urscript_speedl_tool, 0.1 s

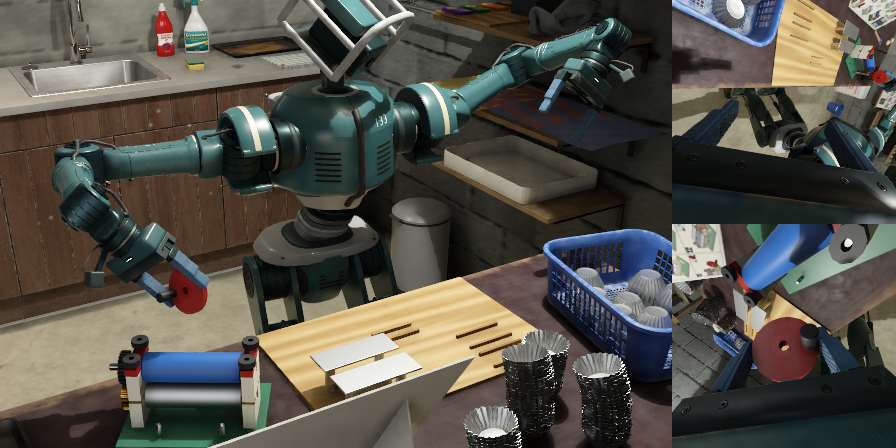R -248 644 1147, 67 74 8, -71 60 37, 78. L 478 505 1625, -51 79 -35, -72 -61 -32, 110. Base. Camera 851, 0 42 91, 100 0 0

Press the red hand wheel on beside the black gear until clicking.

speedl(in_tool([0.147, 0.068, -0.132, -0.01, 0.17, 1.56]), a=5) # right
rq_move(97) # right
speedl(in_tool([0.000, 0.000, 0.000, 0.00, 0.00, 0.00]), a=5) # left
rq_move(0) # left
set_base([0.000, 0.000, 0.00])
